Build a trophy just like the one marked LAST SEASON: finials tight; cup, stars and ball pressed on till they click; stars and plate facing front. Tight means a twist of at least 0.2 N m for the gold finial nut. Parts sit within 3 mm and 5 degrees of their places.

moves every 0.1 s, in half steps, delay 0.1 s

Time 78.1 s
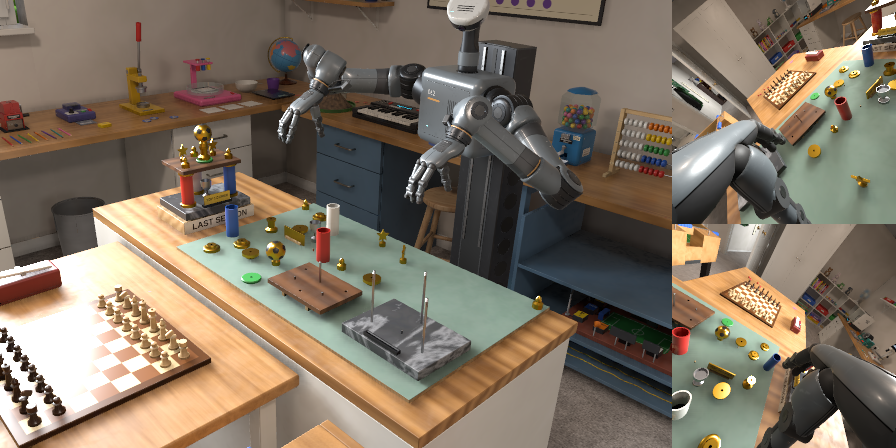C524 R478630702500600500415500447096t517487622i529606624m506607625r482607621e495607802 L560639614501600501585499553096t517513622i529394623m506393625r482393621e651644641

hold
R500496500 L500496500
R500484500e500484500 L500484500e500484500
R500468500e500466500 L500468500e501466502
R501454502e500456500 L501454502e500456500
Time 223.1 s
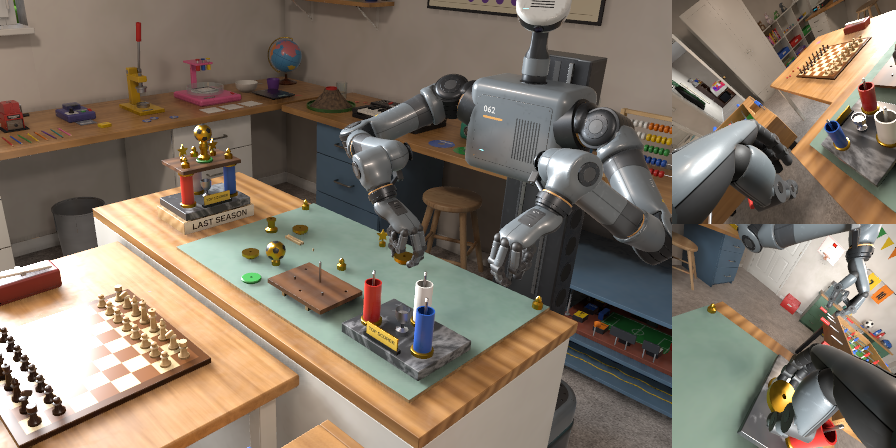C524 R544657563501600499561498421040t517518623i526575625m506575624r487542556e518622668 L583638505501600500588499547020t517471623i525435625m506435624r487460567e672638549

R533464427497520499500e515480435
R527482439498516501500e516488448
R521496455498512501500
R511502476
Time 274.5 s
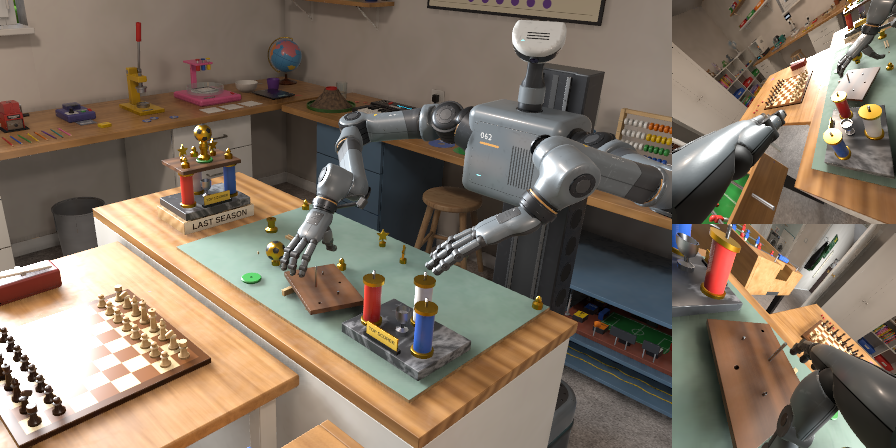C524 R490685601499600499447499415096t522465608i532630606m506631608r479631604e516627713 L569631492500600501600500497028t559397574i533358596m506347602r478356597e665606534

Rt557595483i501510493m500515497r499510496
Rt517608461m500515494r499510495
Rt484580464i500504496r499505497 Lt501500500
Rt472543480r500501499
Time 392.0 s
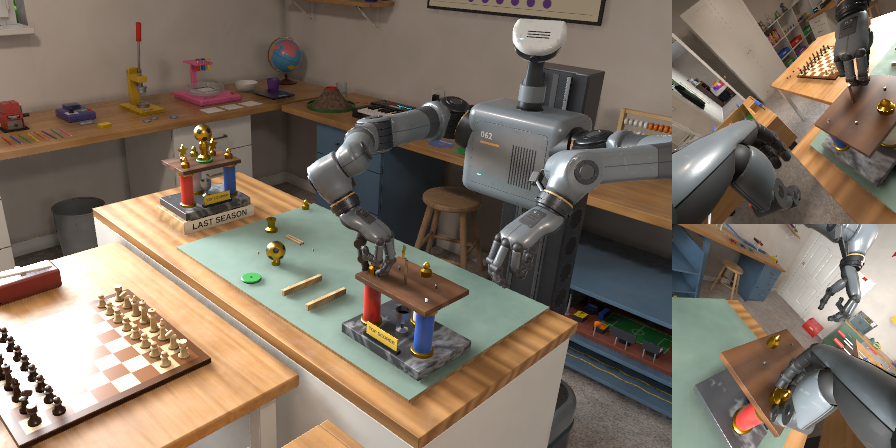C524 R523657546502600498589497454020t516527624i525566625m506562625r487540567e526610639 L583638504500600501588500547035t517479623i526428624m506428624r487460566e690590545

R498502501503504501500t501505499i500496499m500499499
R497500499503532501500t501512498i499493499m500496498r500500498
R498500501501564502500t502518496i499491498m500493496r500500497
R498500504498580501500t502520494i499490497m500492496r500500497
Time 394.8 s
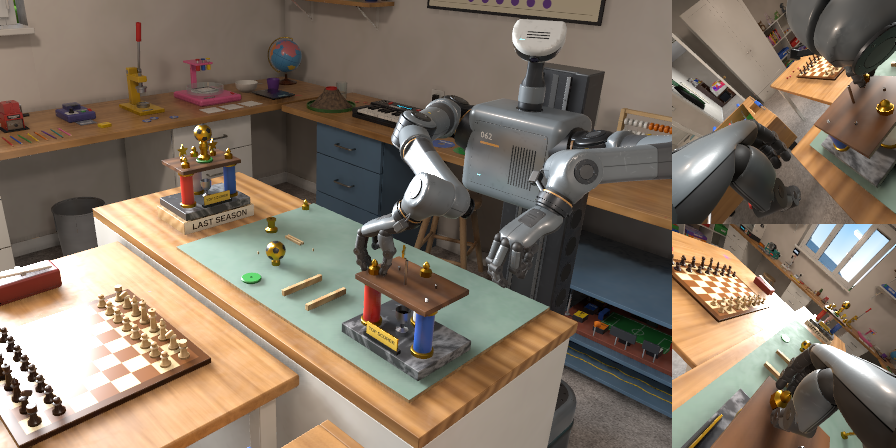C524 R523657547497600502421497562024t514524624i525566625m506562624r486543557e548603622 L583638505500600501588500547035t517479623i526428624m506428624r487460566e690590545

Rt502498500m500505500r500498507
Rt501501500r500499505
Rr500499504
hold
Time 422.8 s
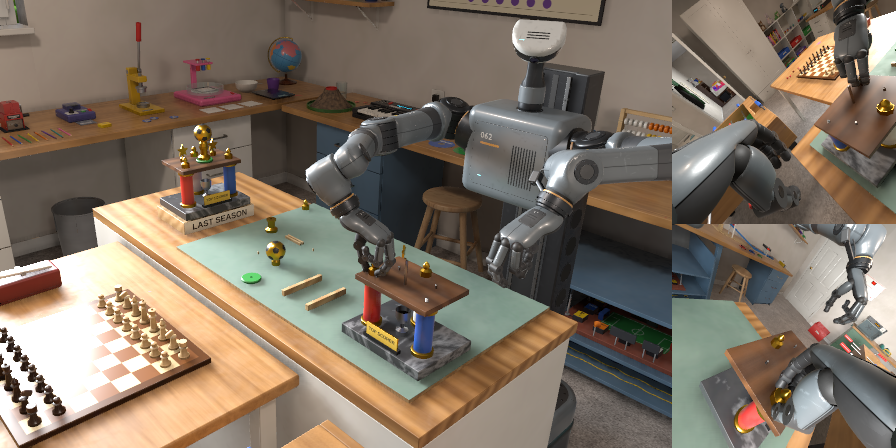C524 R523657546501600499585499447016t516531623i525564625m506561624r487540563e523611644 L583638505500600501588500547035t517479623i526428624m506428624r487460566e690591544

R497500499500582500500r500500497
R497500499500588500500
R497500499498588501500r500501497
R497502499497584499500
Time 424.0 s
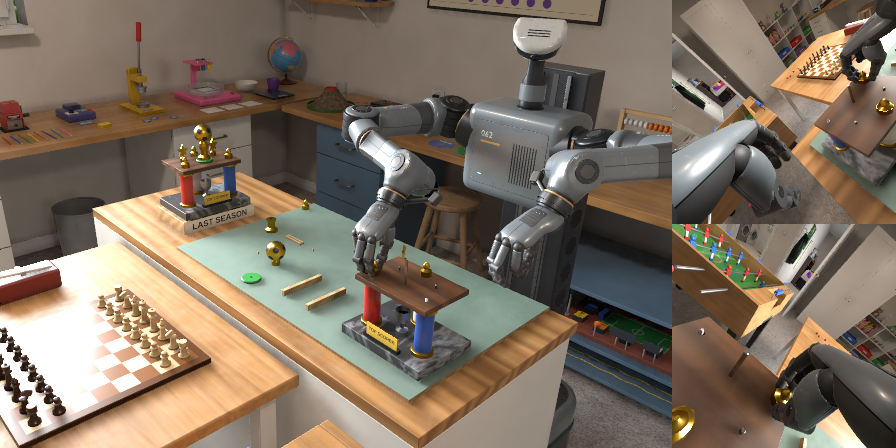C524 R524657546498600498425497433016t514530623i525564624m506561624r487542557e517608653 L583638505500600501588500547035t517479623i526428624m506428624r487460566e690590544

R494500502501558502500t509538482r500501499
R492500503501522502500 L496500501
hold
hold
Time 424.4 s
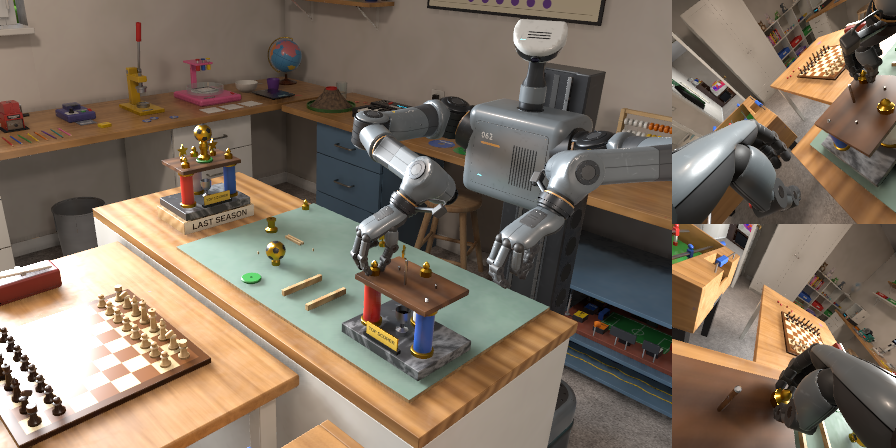C524 R524657546497600499405496470016t512530623i525563624m506561624r486543556e523609644 L583638505500600501588500547035t517479623i526428624m506428624r487460566e690591544

R494500502t511539481 L502500499
hold
hold
hold
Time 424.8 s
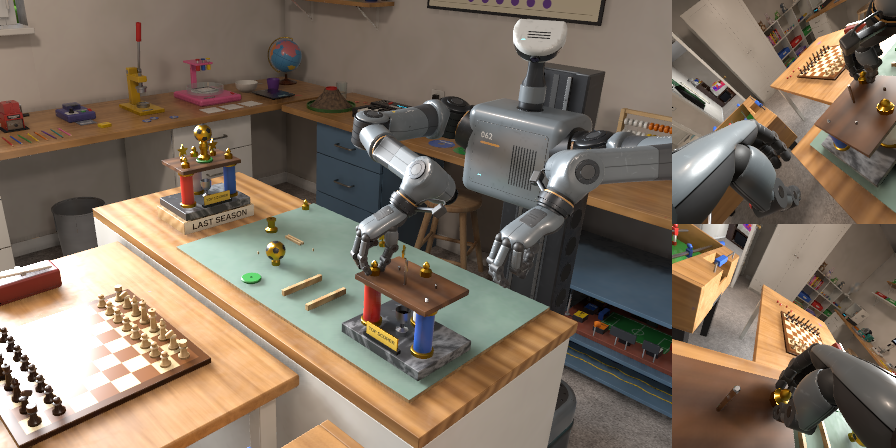C524 R524657547496600499405496471015t513530623i525563624m506561624r486543556e523608644 L583638505500600501588500547035t517479623i526428624m506428624r487460566e690591544

R493502500502528499500
R496502501502552499500
R496502501502538499500
R496502501500514500500t512539481m500484492 L497502499
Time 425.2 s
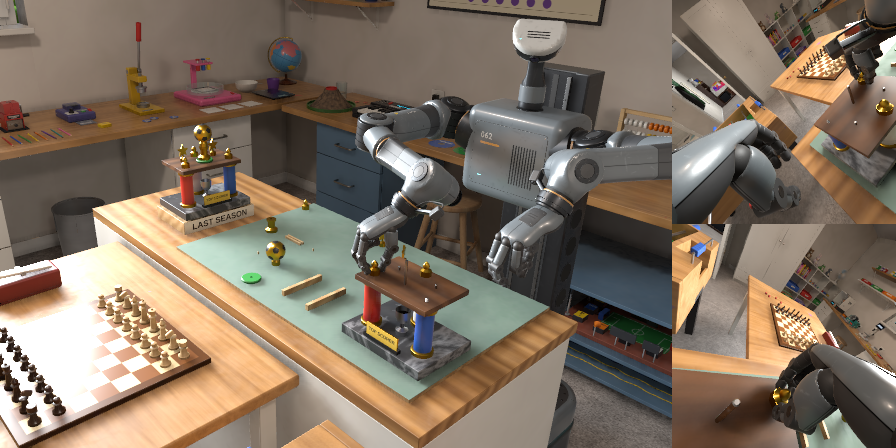C524 R524657547497600499401497489015t514530623i525563624m506560624r486543556e526609639 L583638505500600501588500547035t517479623i526428624m506428624r487460566e690591544

R494502502500504500500
hold
Rt509531488i499485495m500488495
Rt503511497i500495498m500496498
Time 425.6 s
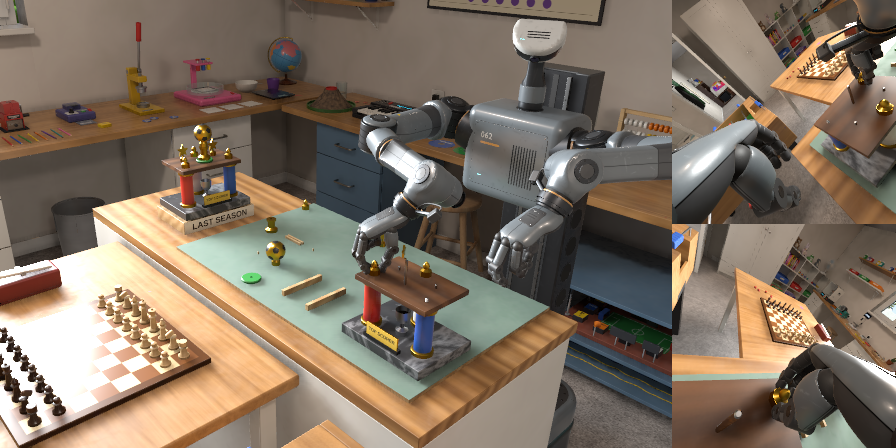C524 R524657547497600499400496494015t515530624i525563624m506559624r486543556e527610638 L583638505500600501588500547035t517479623i526428624m506428624r487460566e690591544

Rt499500500i500501500m500501500
R494502499t500499500i500501500m500502500
Rt500500499i500502500m500503500
Rt500500499i500503500m500503500
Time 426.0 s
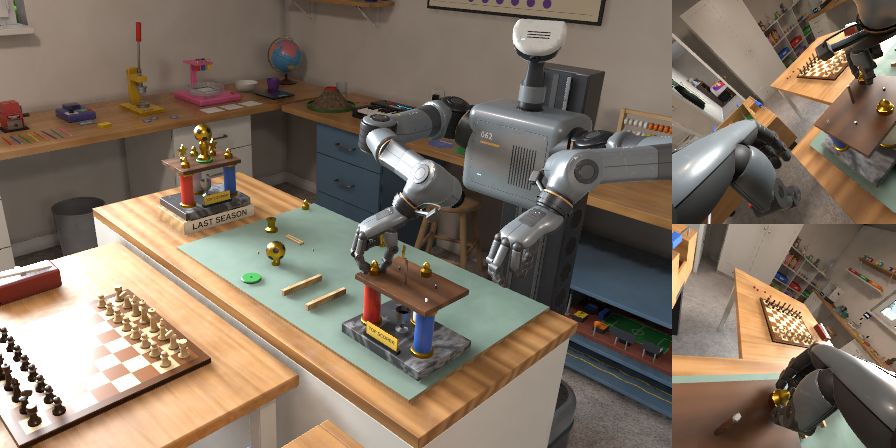C524 R523657547496600499400496495020t514526624i525564624m506561624r486543556e527610638 L583638505500600501588500547035t517479623i526428624m506428624r487460566e690591544

Rt501496499i501506500m500506500r500499502
Rt503496500i501506501m500507501r500498505
Rt504497500i500503500r500497506
Rm500503500r500498506
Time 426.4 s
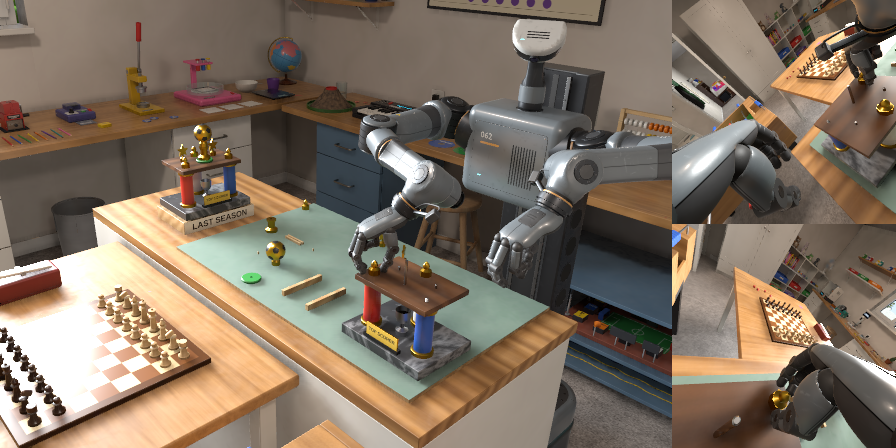C524 R523657547497600500400497495029t514523623i526570624m506567624r487542558e527610638 L583638505500600501588500547035t517479623i526428624m506428624r487460566e690591544

Rt503500501i500499500r500499505
Rm500501500r500500504
hold
Rt502501500
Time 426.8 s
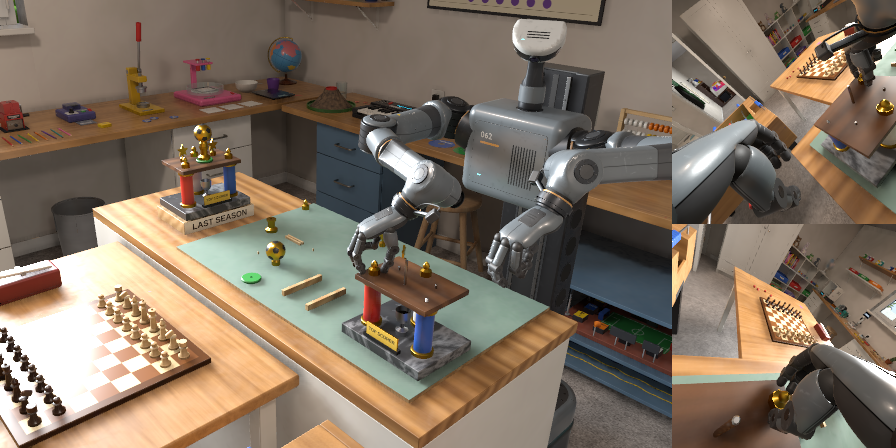C524 R523657547497600500400497495031t518523624i526570625m506570625r487540566e527610638 L583638505500600501588500547035t517479623i526428624m506428624r487460566e690591544

R500502500
Rt501501500
hold
R500502500500494500500t500501500
R499502498500460500500
R497502499500422500500e451492564
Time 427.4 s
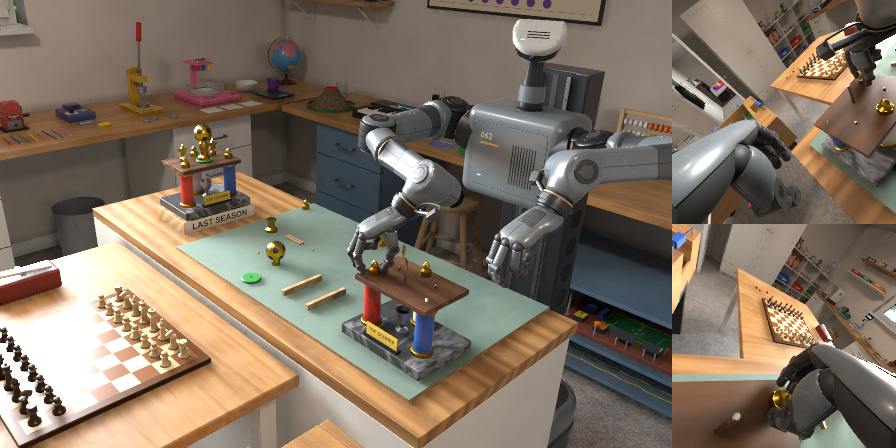C524 R523657546497600500401497489030t518524624i526570625m506570625r487540566e527610638 L583638505500600501588500547035t517479623i526428624m506428624r487460566e690591544

R498502504500406500500t499500500
R498502504500404500500e454494576
R498502501500402500500t498500500
R500502500500402500500t498499500
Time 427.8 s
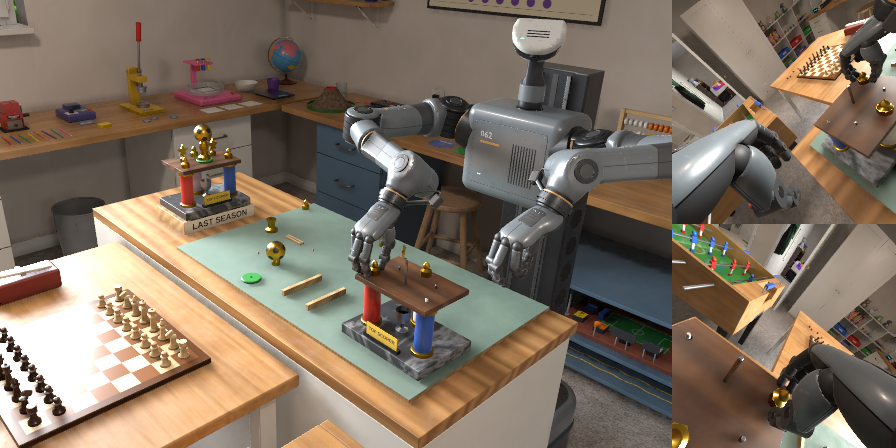C524 R523657546498600499431497428029t518524624i526570625m506570625r487540566e517608653 L583638505500600501588500547035t517479623i526428624m506428624r487460566e690590544

R500502500499404498500
R498500501499406498500
R496500501499410498500
R497500499499414498500
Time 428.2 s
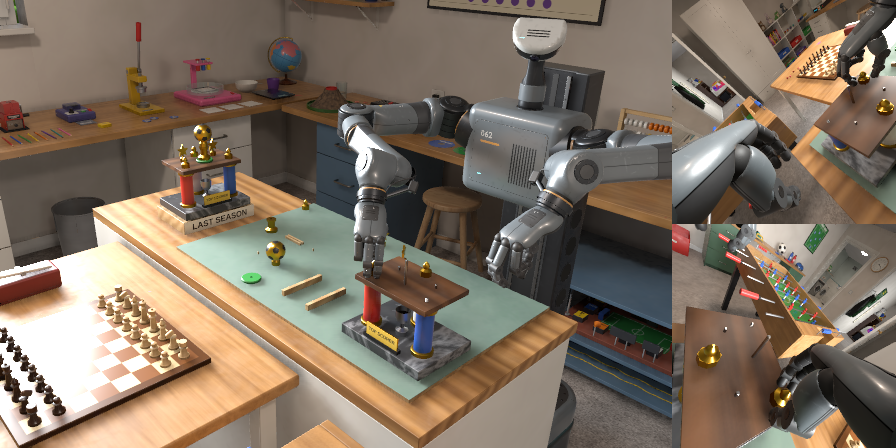C524 R523657547499600498496498400029t517524623i526570625m506570625r487540566e513608662 L583638505500600501588500547035t517479623i526428624m506428624r487460566e690590544

R501500497499414498500t499499500
R501500497499412498500
R501500497500412500500
R502498499500412500500t501500500
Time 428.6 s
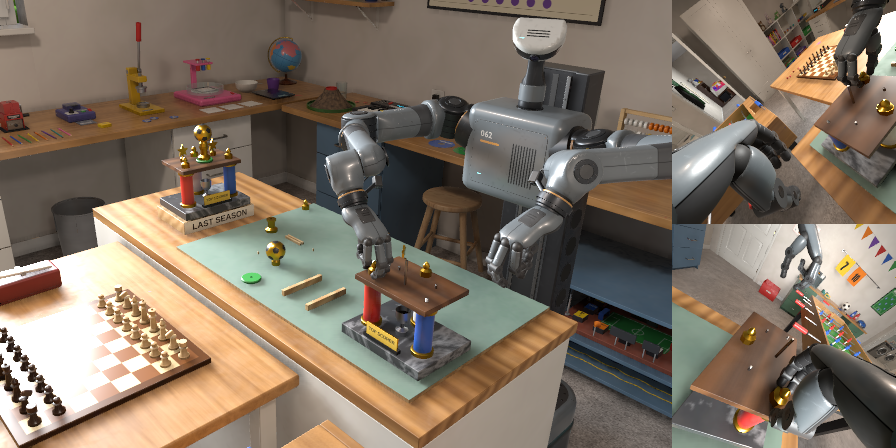C524 R523657546501600498564498423030t516523623i526570625m506570625r487540566e518612652 L583638505500600501588500547035t517479623i526428624m506428624r487460566e690590544

R503498501502422499500
R504498499502454499500
hold
R499500503500498500500
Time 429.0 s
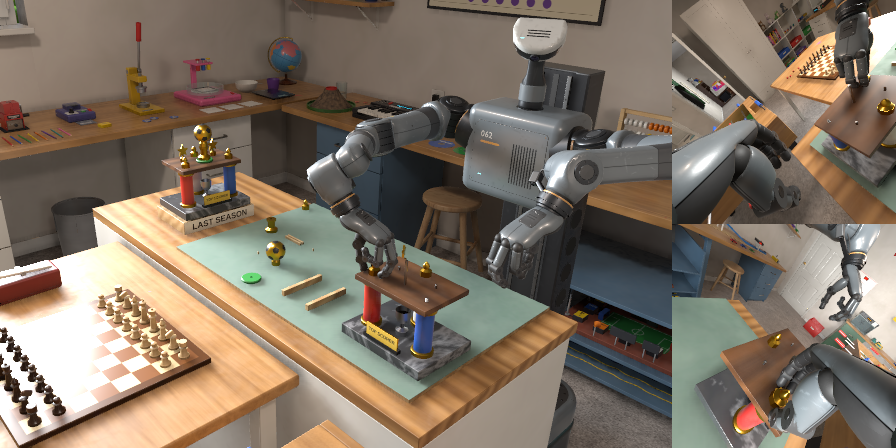C524 R523657546502600499588498452030t517523623i526570625m506570625r487540566e526612640 L583638505500600501588500547035t517479623i526428624m506428624r487460566e690590544

Rt500503500i500497500m500497500
Rt500505500i500495500m500495500
Rm500495500
Rt500505500i500495500m500495500
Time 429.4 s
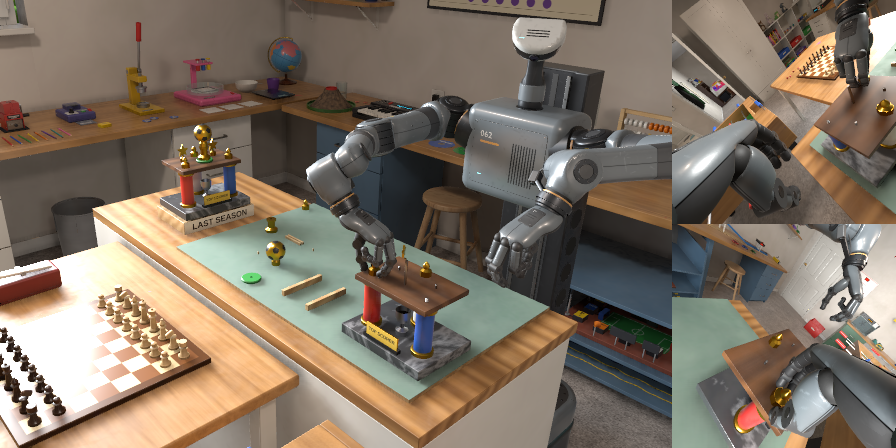C524 R523657546502600499588498452024t517526624i525567625m506566625r487540566e526612640 L583638505500600501588500547035t517479623i526428624m506428624r487460566e690590544

Rt500504500i500501500m500495500
Rt500499500i500501500m500495500
Rt500502499i500497499m500499499
Rt502517495i499489497m500493496r500500499
Rt503529490i499485496m500488494r500500497
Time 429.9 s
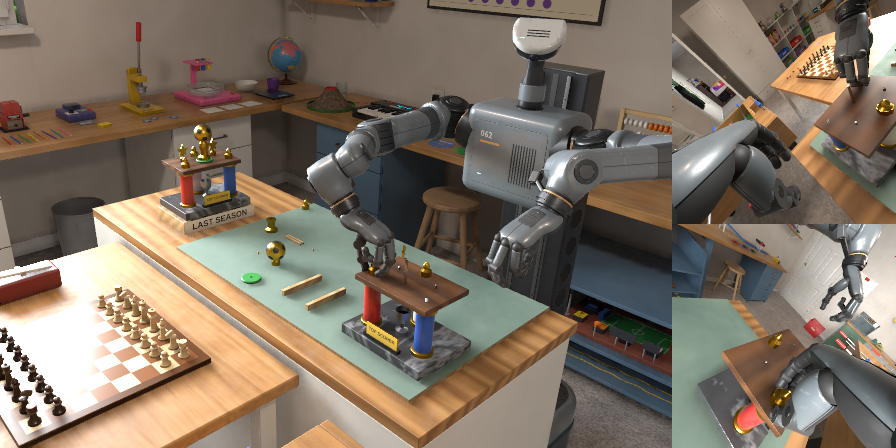C524 R523657546502600499588498452020t517527624i525565625m506562625r487540566e526612640 L583638505500600501588500547035t517479623i526428624m506428624r487460566e690590544

Rt503528490i499486496
R500500500500508500500i499485496m500488495r500500497
R499500498500540500500i499485495r500500497e463502546
R497500499500570500500t504528489m500487494r500500497
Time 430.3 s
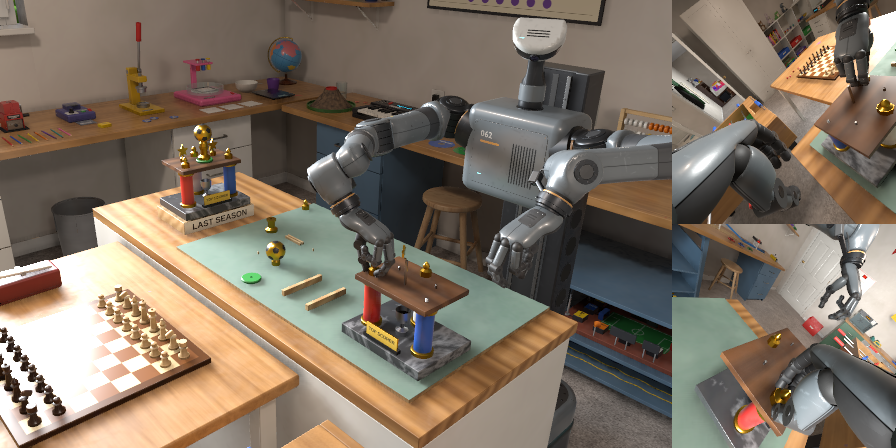C524 R523657546502600499584498446016t516530623i525564625m506561624r487540563e525612640 L583638505500600501588500547035t517479623i526428624m506428624r487460566e690590544

R499500503500560500500t505532487i499483494m500487494r500500497
R501500502499528498500t508534485i498481493m500485493r500500497
Rt511536483i498480492m500483491
Rr500501498
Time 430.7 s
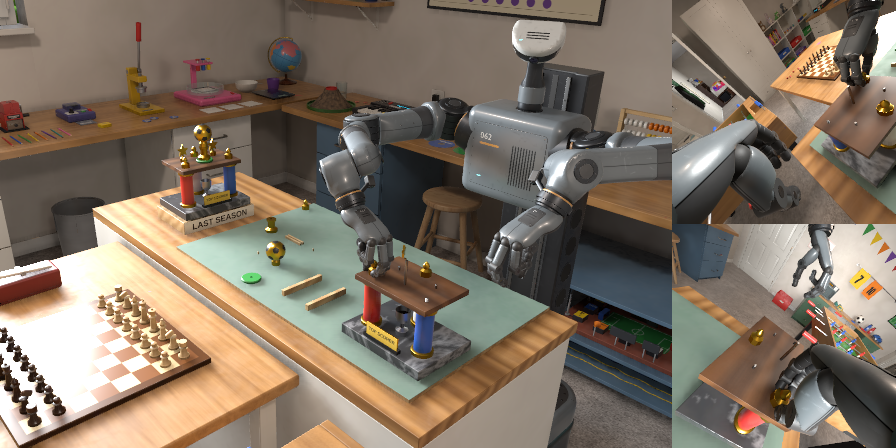C524 R523657546502600498562497422015t512531623i525564625m506561624r487540558e517612653 L583638505500600501588500547035t517479623i526428624m506428624r487460566e690591544

Rt512536483
Rr500501499
hold
Rt513536483r500501499
hold
R500500500500518500500
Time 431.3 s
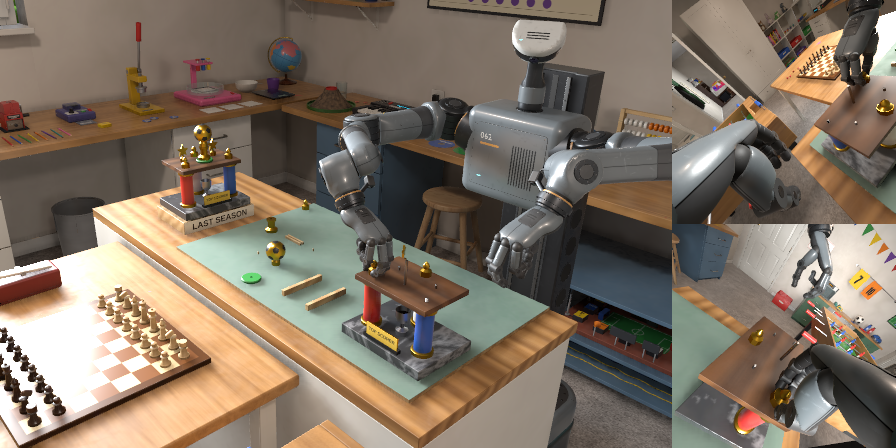C524 R523657546502600498562497422015t512531623i525564625m506561624r487542557e517612653 L583638505500600501588500547035t517479623i526428624m506428624r487460566e690591544

R500500500500544500500
R503500501500542500500
R503500501500522500500t511536483i498479492m500485493r500501500e493486514
R503500501500506500500
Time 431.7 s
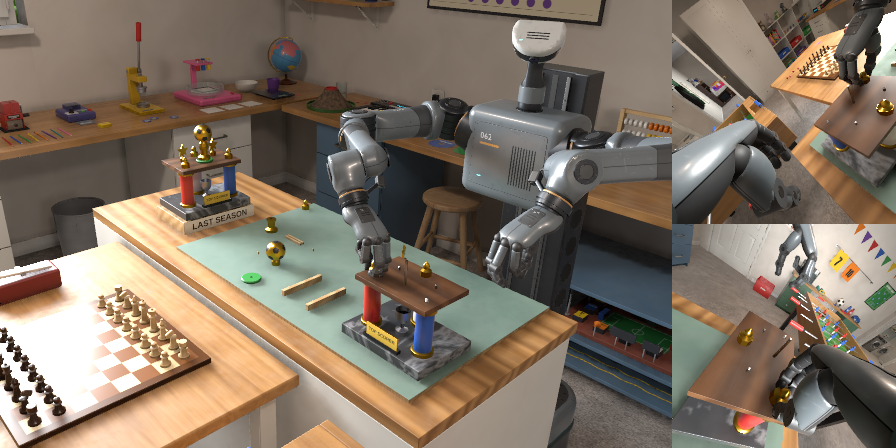C524 R523657546501600497544497410015t514531623i525564625m506560624r486542556e515611658 L583638505500600501588500547035t517479623i526428624m506428624r487460566e690591544

hold
hold
R502500499500524500500
R500500500501556502500t513536482
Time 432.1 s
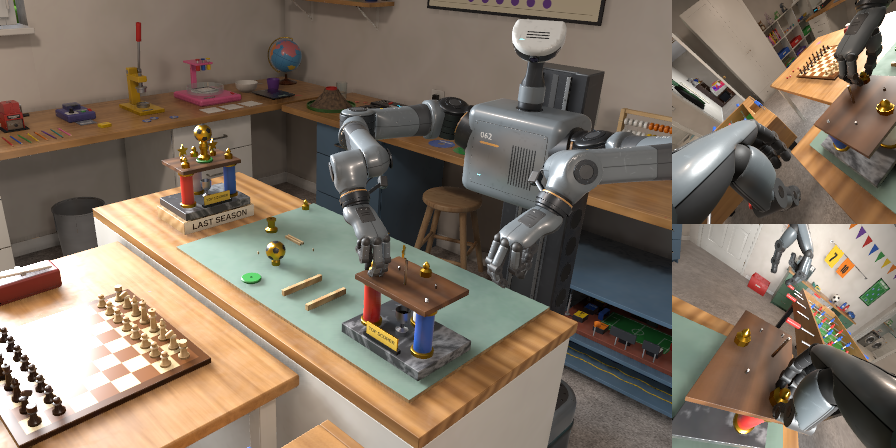C524 R523657546501600497542497409015t514531623i525564625m506560624r486543556e515609658 L583638505500600501588500547035t517479623i526428624m506428624r487460566e690591544

R503500501500570500500
R504500499499548498500e496494515
Ri498476491m500491495
Rt510535483i498475490m500495498
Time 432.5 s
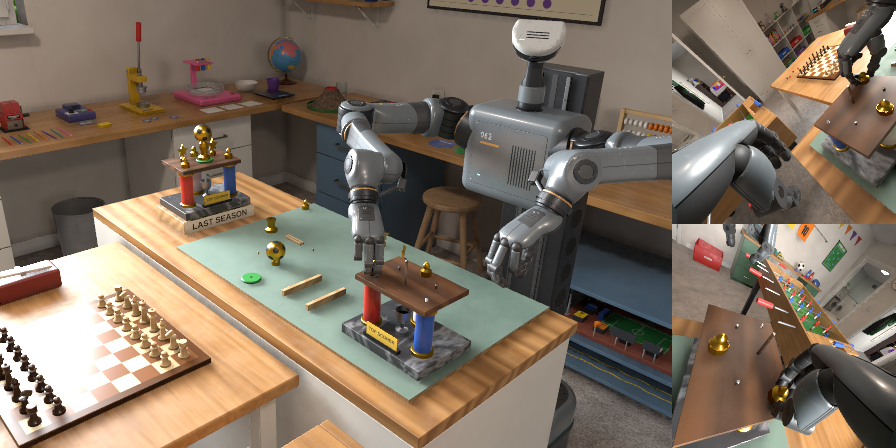C524 R522657547500600497504497400011t517532623i525566625m506553621r486543556e513606663 L582638505500600501588500547035t517479623i526428624m506428624r487460566e690591544

hold
Rt507527489i498480493m500497498
Rt503510497i499493498m500499499
Rt500499500i500501500m500500499
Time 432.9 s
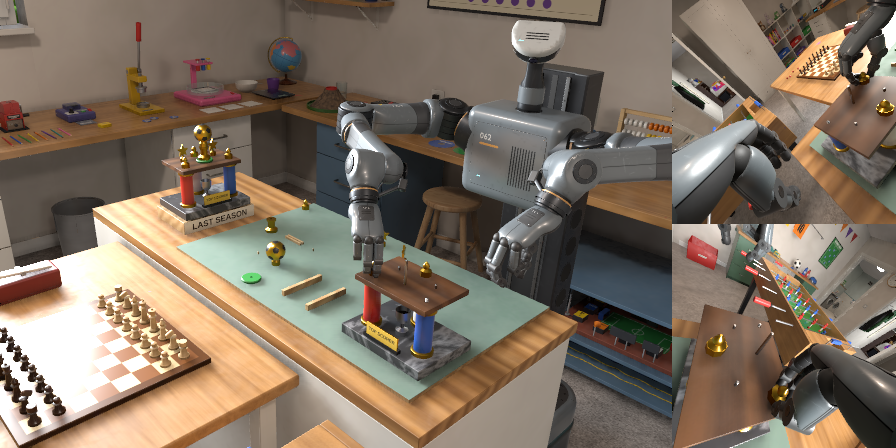C524 R522657547500600497503497400011t517532623i525566625m506553621r486543556e513607663 L582638505500600501588500547035t517479623i526428624m506428624r487460566e690591544

R508498497i500501500m500501500
R508498497501500502500t501499500i500502500m500502500
Rt501499500i500502500m500503500
Rt501495500i501505500m500509501r500499502
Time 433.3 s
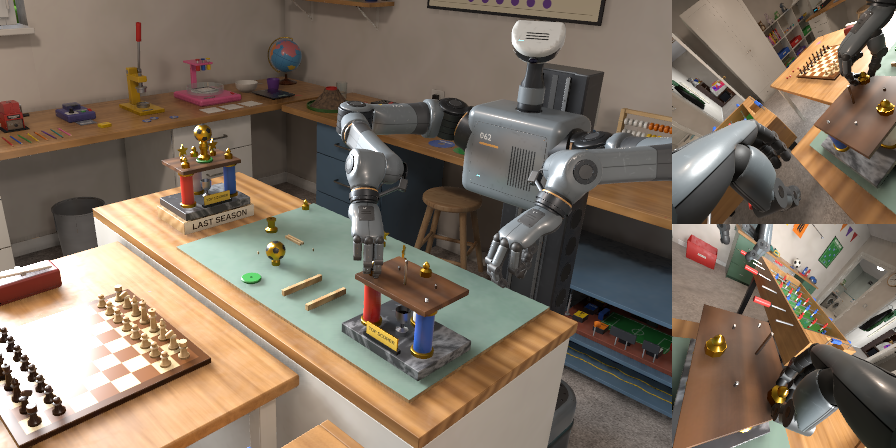C524 R522657547500600497502497400015t516529623i525568625m506554621r486543556e513606663 L582638505500600501588500547035t517479623i526428624m506428624r487460566e690591544

Rt501493500i501507499m500516502r500499505
Rt501493500i500503499m500516503r500499505
Rt500497501i500499500r500499505
R498500501t500500501i500496500m500502501r500499505 L498500501
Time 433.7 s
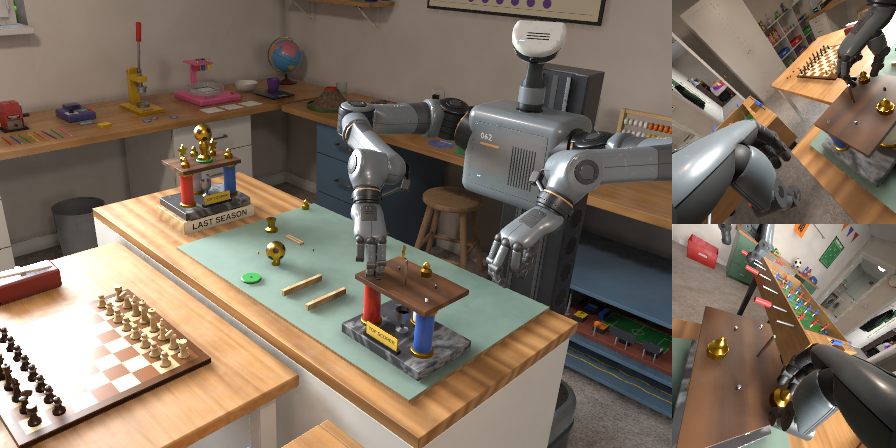C524 R523657546500600498503498400032t517523623i526574624m506569623r487542561e513606662 L583638505500600501588500547035t517479623i526428624m506428624r487460566e690591544

R497500502m500498500r500499504 L497500502
Rt500502500r500499503
hold
hold
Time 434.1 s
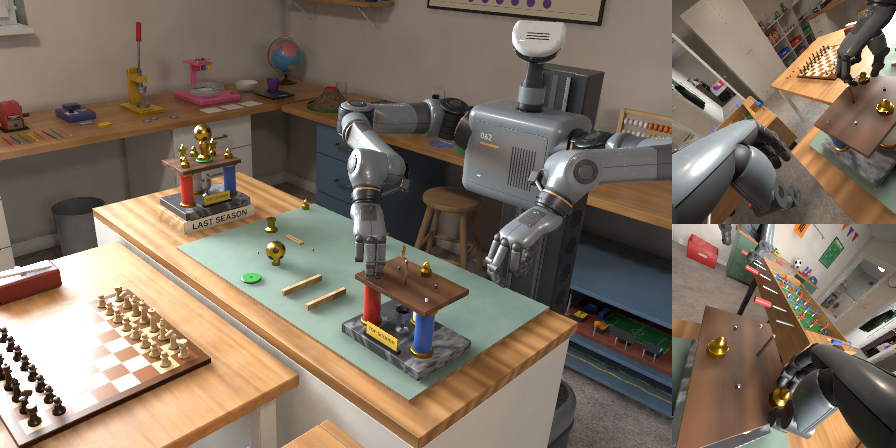C524 R523657546500600498503498400031t517523624i526570624m506570624r487540566e513606662 L583638505500600501588500547035t517479623i526428624m506428624r487460566e690591544

R500500500500466500500
R501502502500432500500t499501499
R503502501499438498500t499500500m500500501 L502500499
R502500499499468498500
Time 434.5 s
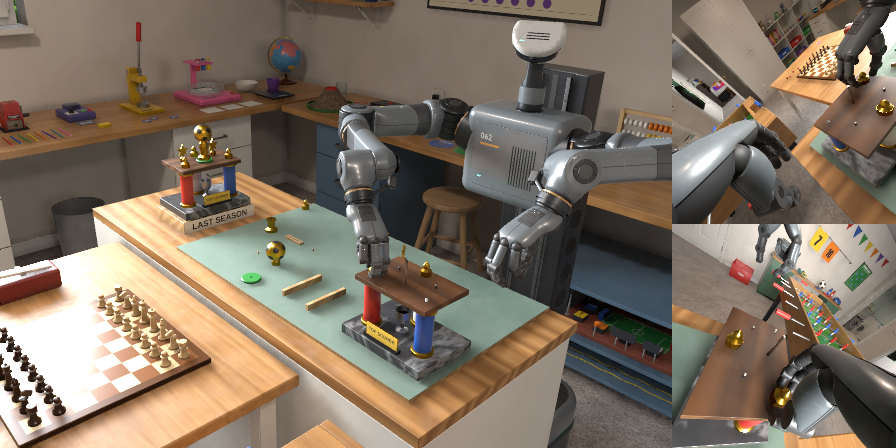C524 R523657547500600497533497406029t517524623i526570624m506570624r487540567e514608661 L582638505500600501588500547035t517479623i526428624m506428624r487460566e690591544

hold
hold
Rt500505500i500496500m500494500
hold
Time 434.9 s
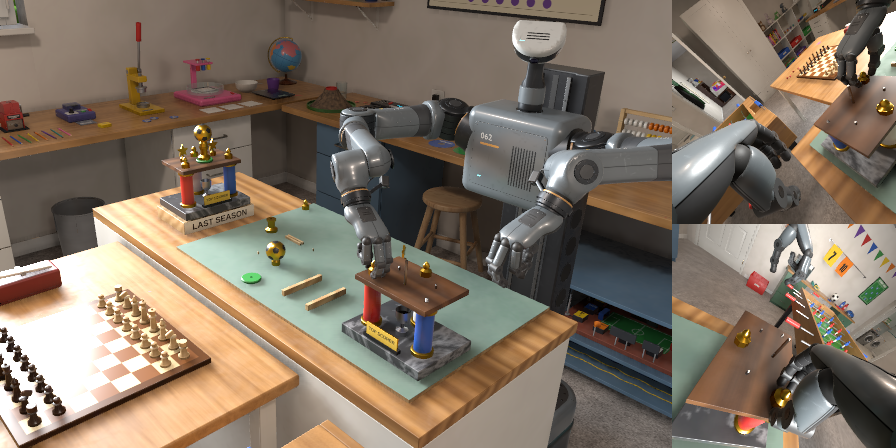C524 R523657546501600497541497409029t517524624i526570624m506570625r487540567e515610659 L583638505500600501588500547035t517479623i526428624m506428624r487460566e690591544

Rt500505500i500496500m500494499
Rt500504500i500496500m500494500
Rt500500499i500501500m500495500
Rt501507498i500497499m500497498
Rt502521493i499490497m500492495r500500498
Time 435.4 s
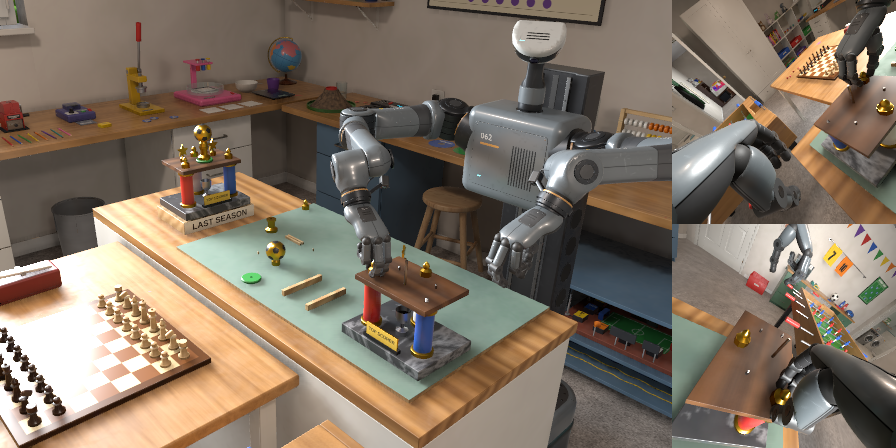C524 R523657546501600497540497409021t517528624i525566625m506563625r487540567e515610659 L583638505500600501588500547035t517479623i526428624m506428624r487460566e690591544

Rt503524492i499489497m500491495r500500497
R500500500500520500500t503525491i499488496m500489495r500500497
R500500500500552500500t504526491i499487496m500488495r500500497
R500500500500570500500t505531487i499485495m500486493r500500497
